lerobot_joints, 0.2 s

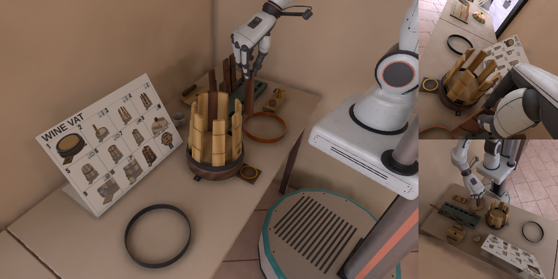R joints -5 -1 128 -118 -59 95, 456 165 1042, 0 -1 -100, 24 97 -1, 0, tips 22 50 176, 24 76 179, 9 64 89, -15 61 79, -31 60 72. Torso joints 573. Camera -69 865 1533, 53 -51 -68, -69 -72 0
{"j1.pos": -4.9, "j2.pos": -1.1, "j3.pos": 127.7, "j4.pos": -117.6, "j5.pos": -59.1, "j6.pos": 94.5, "grip.pos": 0, "thumb_x.pos": 21.7, "thumb_y.pos": 49.5, "thumb_z.pos": 176.4, "index_x.pos": 24.3, "index_y.pos": 76.1, "index_z.pos": 178.7, "middle_x.pos": 9.0, "middle_y.pos": 64.2, "middle_z.pos": 89.5, "ring_x.pos": -14.7, "ring_y.pos": 60.8, "ring_z.pos": 79.3, "little_x.pos": -31.2, "little_y.pos": 59.6, "little_z.pos": 72.2, "t1.pos": 573.5}

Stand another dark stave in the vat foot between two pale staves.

{"j1.pos": -8.8, "j2.pos": 0.9, "j3.pos": 126.1, "j4.pos": -116.1, "j5.pos": -61.7, "j6.pos": 92.5, "grip.pos": 0, "thumb_x.pos": 24.9, "thumb_y.pos": 64.5, "thumb_z.pos": 172.2, "index_x.pos": 25.3, "index_y.pos": 61.3, "index_z.pos": 173.1, "middle_x.pos": 9.0, "middle_y.pos": 64.3, "middle_z.pos": 89.5, "ring_x.pos": -14.2, "ring_y.pos": 60.6, "ring_z.pos": 79.7, "little_x.pos": -30.5, "little_y.pos": 59.5, "little_z.pos": 72.2, "t1.pos": 573.5}
